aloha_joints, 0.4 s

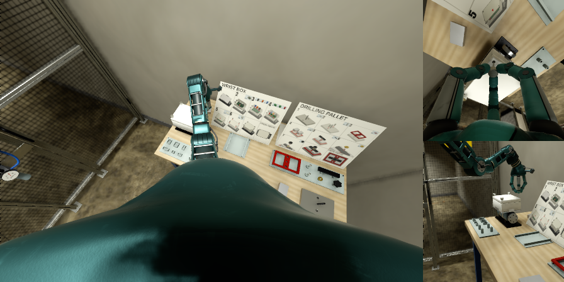R joints -8 39 73 -15 -75 -158, 641 53 205, 0 0 -100, -97 25 0, 14, tips 0 -16 152, 13 7 151, -13 7 151. Torso joints 826. Base. Camera 93 1 853, 45 1 -89, 1 -100 0
[-0.145, 0.682, 1.276, -0.266, -1.311, -2.758, 0.09, 0.000, -0.016, 0.152, 0.013, 0.007, 0.151, -0.013, 0.007, 0.151, 0.826, 0.000, 0.000, 0.000]

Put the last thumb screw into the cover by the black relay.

[-0.145, 0.672, 1.255, -0.269, -1.280, -2.749, 0.00, 0.000, -0.003, 0.146, -0.003, 0.000, 0.142, 0.004, 0.000, 0.141, 0.826, 0.000, 0.000, 0.000]
